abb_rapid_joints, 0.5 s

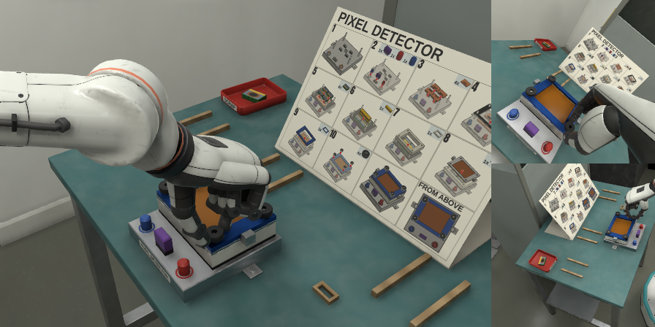R joints 28 -24 130 9 49 -48, 455 -124 97, -1 1 -100, 100 -7 -1, 10, tips 22 46 176, 22 89 178, 9 64 89, -14 61 80, -31 59 72. Torso joints 355. Base. Camera 68 -517 611, 61 52 -59, 64 -77 -2
MoveAbsJ [27.8,-24.3,130.2,8.6,48.8,-48.2], vmax, fine, tool0;
g_MoveTo 9.8;
Set_thumb [21.6,45.5,176.5];
Set_index [22.3,89.0,178.3];
Set_middle [8.8,64.2,88.8];
Set_ring [-14.3,60.6,79.7];
Set_little [-30.9,59.5,72.1];
Set_torso [354.9];
Set_base [0.0,0.0,0.0];

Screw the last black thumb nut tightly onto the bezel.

MoveAbsJ [16.4,-27.7,132.8,-24.0,45.4,7.6], vmax, fine, tool0;
g_MoveTo 0.0;
Set_thumb [22.9,54.0,174.4];
Set_index [23.0,77.3,174.8];
Set_middle [9.2,63.7,89.1];
Set_ring [-14.5,61.0,79.2];
Set_little [-30.1,59.1,72.6];
Set_base [0.0,0.1,0.0];
